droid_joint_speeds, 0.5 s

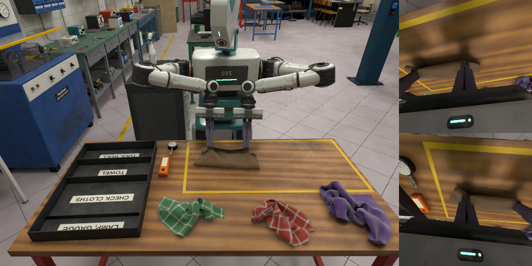R joints 107 26 -106 137 -110 84 -61, 365 -88 890, 43 -3 -90, 9 100 0, 3. L joints 103 29 -104 137 -113 82 -75, 376 80 890, 43 -4 -90, 9 100 0, 3. Torso joints 309. Base. Camera 1299 -106 1535, -85 -2 -53, -1 100 -2

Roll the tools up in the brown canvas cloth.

[-0.12, -0.09, -0.10, 0.07, -0.18, 0.03, 0.20, 0.96, -0.11, -0.05, -0.11, 0.09, -0.20, 0.03, 0.17, 0.96, 0.000, 0.000, 0.000, 0.000]
